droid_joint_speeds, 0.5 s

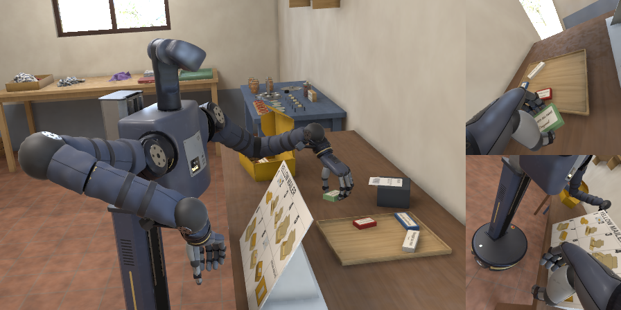R joints 23 114 -43 125 -40 63 80, 272 -359 915, 0 0 -100, -17 99 0, 42, tips 15 18 124, 21 75 126, 4 75 125, -12 75 121, -28 78 109. L joints 22 53 -16 115 63 -75 5, 499 271 868, -3 -7 -100, -88 48 -1, 40, tips 15 -18 124, 21 -73 125, 4 -73 126, -12 -72 122, -28 -69 109. Torso joints 632. Base. Camera 691 -1257 1517, -32 90 -31, 95 32 -6

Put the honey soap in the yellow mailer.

[0.00, 0.00, 0.00, 0.00, 0.00, 0.00, 0.00, 0.56, 0.000, 0.000, 0.000, 0.000, 0.000, 0.000, 0.000, 0.000, 0.000, 0.000, 0.000, 0.000, 0.000, 0.000, 0.000, -0.61, 0.31, 0.56, 0.23, -0.09, 0.14, 0.59, 0.74, 0.000, 0.000, 0.000, 0.000, 0.000, 0.000, 0.000, 0.000, 0.000, 0.000, 0.000, 0.000, 0.000, 0.000, 0.000, 0.000, 0.000, 0.000, 0.000]
